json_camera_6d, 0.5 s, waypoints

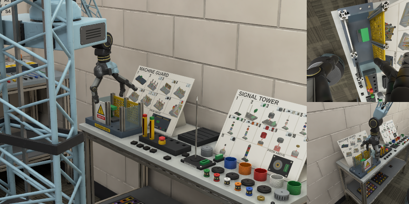R -211 -31 2362, 11 93 36, 89 -25 37, 104, tips 0 -69 176, 30 124 157, 0 58 178, -30 124 157. Camera 802, 0 -96 -28
{"arm": {"position": [-0.211, -0.031, 2.362], "rotation": [-0.432, -0.279, 0.857, 0.895, -0.252, 0.369], "gripper": 0.104, "thumb": [0.000, -0.069, 0.176], "index": [0.030, 0.124, 0.157], "middle": [0.000, 0.058, 0.178], "ring": [-0.030, 0.124, 0.157]}}

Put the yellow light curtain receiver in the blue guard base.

{"arm": {"position": [-0.172, -0.030, 2.325], "rotation": [-0.206, -0.326, 0.923, 0.971, -0.182, 0.152], "gripper": 0.068, "thumb": [0.000, -0.053, 0.176], "index": [0.030, 0.124, 0.157], "middle": [0.000, 0.036, 0.178], "ring": [-0.030, 0.125, 0.157]}}
